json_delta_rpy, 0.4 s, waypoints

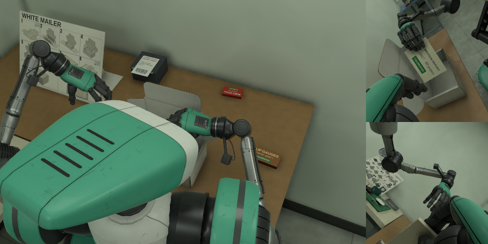R 383 20 208, 11 73 -67, -11 68 72, 0, tips 17 43 122, 21 57 126, 4 55 124, -12 52 121, -28 55 109. L 426 289 256, 0 -1 -100, 2 100 -1, 96, tips 15 12 123, 21 -103 125, 4 -106 125, -13 -107 122, -28 -105 102. Base. Camera -295 -204 1094, 63 17 -76, 19 -98 -6

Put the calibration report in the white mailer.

{"right": {"position": {"x": 6.9, "y": 3.5, "z": -82.1}, "rotation": {"roll": -1.7, "pitch": 0.4, "yaw": -0.4}, "thumb": {"thumb_x": -4.1, "thumb_y": 25.9, "thumb_z": -13.9}, "index": {"index_x": -1.6, "index_y": -29.3, "index_z": -16.3}, "middle": {"middle_x": 1.5, "middle_y": -10.2, "middle_z": -5.7}, "ring": {"ring_x": 0.9, "ring_y": -5.4, "ring_z": -2.6}, "little": {"little_x": 0.1, "little_y": 0.0, "little_z": 0.0}}, "left": {"position": {"x": 49.1, "y": -0.5, "z": -54.6}, "rotation": {"roll": -1.7, "pitch": 3.3, "yaw": 21.3}, "grip": 0.78, "thumb": {"thumb_x": 0.0, "thumb_y": -14.0, "thumb_z": 1.1}, "index": {"index_x": -0.1, "index_y": 11.7, "index_z": 0.2}, "middle": {"middle_x": 0.0, "middle_y": 14.2, "middle_z": 0.0}, "ring": {"ring_x": 0.0, "ring_y": 15.4, "ring_z": 0.1}, "little": {"little_x": 1.0, "little_y": 9.5, "little_z": 5.3}}, "base": {"forward": -0.1, "left": 0.0, "turn_left": 0.0}}
